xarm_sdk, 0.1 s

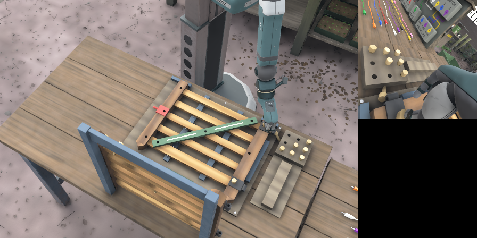R 528 -324 92, 0 0 -100, 80 -59 0, 14, tips 14 27 123, 15 68 125, 6 43 74. Base. Camera 847 -1114 1397, -38 37 -85, 70 72 0
arm.set_servo_cartesian([527.8, -323.7, 92.3, -179.8, -0.1, 53.6])
arm.set_gripper_position(123)
arm.move_thumb(14.4, 26.9, 123.4)
arm.move_index(15.4, 68.4, 125.1)
arm.move_middle(6.4, 43.1, 74.3)
base.move(0.0, 0.0, 0.0)

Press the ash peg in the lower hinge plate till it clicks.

arm.set_servo_cartesian([528.6, -323.2, 100.2, -180.2, 0.0, 53.7])
arm.set_gripper_position(146)
arm.move_thumb(16.3, 24.2, 124.3)
arm.move_index(15.3, 68.1, 125.0)
arm.move_middle(6.4, 43.2, 74.6)
base.move(0.1, 0.0, 0.0)
